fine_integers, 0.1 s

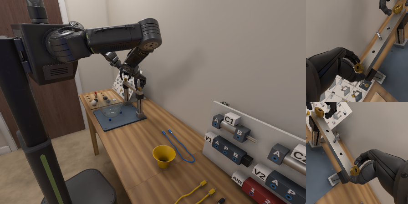R 491 -128 229, 0 0 -100, 98 18 0, 34, tips 12 16 105, 20 62 105, 5 63 105, -8 34 55, -18 33 50. L 544 96 227, -1 0 -100, -82 57 0, 34, tips 12 -16 105, 20 -63 105, 6 -63 105, -8 -34 54, -18 -33 49. Base. Camera -139 -853 590, 65 62 -44, 69 -72 2
49085,-12797,22856,-20134,-24081,67,3403,1247,1598,10461,1974,6235,10496,546,6285,10524,-823,3386,5484,-1794,3276,4989,54437,9558,22705,14493,-27826,-45,3418,1224,-1606,10483,2021,-6271,10548,572,-6297,10528,-845,-3395,5444,-1815,-3310,4945,0,0,0

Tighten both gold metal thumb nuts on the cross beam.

49098,-12940,22799,-14445,-27869,85,3417,1264,1606,10463,1975,6253,10509,549,6292,10521,-826,3389,5525,-1751,3303,4914,54489,9634,22835,20189,-24050,83,3413,1228,-1612,10488,1997,-6332,10544,573,-6290,10532,-847,-3402,5543,-1817,-3309,5044,-4,3,-1
